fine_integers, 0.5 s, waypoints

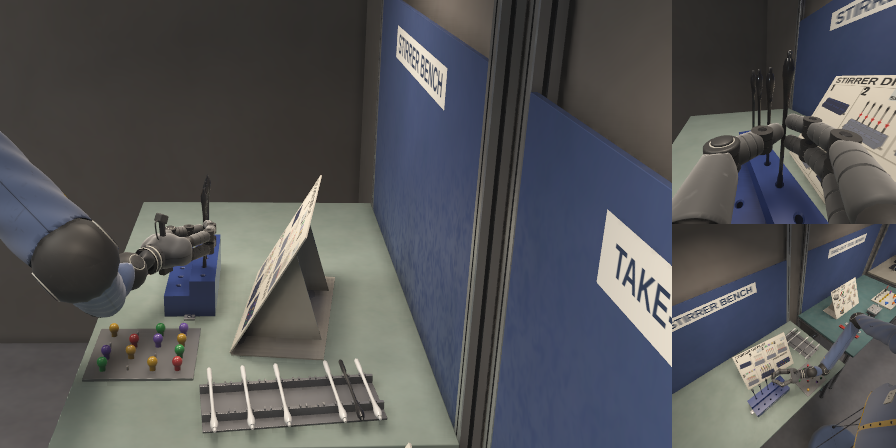R 686 -24 175, 73 68 0, 68 -73 0, 0, tips 0 -12 176, 15 11 178, -15 11 178. Base. Camera 268 -1819 866, 36 87 -34, 93 -37 3
68582,-2377,17475,-17830,-7050,-17790,1,0,-1184,17567,1517,1080,17760,-1517,1054,17798,0,0,0

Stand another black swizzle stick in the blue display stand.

68583,-2301,15961,-17850,-7052,-17773,53,0,282,16913,1517,-127,17222,-1517,-128,17335,-2,2,-1
